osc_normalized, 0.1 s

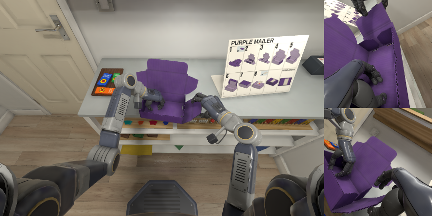R 457 -159 911, 51 26 -82, 73 38 57, 48, tips 15 15 124, 24 77 125, 6 78 125, -10 40 66, -21 39 59. L 520 36 816, 0 1 -100, -27 96 0, 25, tips 16 -25 123, 23 -64 124, 6 -67 124, -10 -41 59, -21 -40 53. Base. Head 0 55. Camera 101 0 1416, 57 0 -82, 0 -100 0

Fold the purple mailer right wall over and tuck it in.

[0.005, 0.011, 0.011, -0.018, 0.013, 0.019, 0.05, -0.004, 0.009, 0.001, 0.000, 0.000, 0.000, 0.000, 0.000, 0.000, 0.000, 0.000, 0.000, 0.000, 0.000, 0.000, 0.002, -0.002, -0.001, 0.000, 0.000, 0.000, 0.42, 0.000, 0.000, 0.000, 0.000, 0.000, 0.000, 0.000, 0.000, 0.000, 0.000, 0.000, 0.000, 0.000, 0.000, 0.013, 0.000, 0.000, 0.000, 0.000, 0.000]
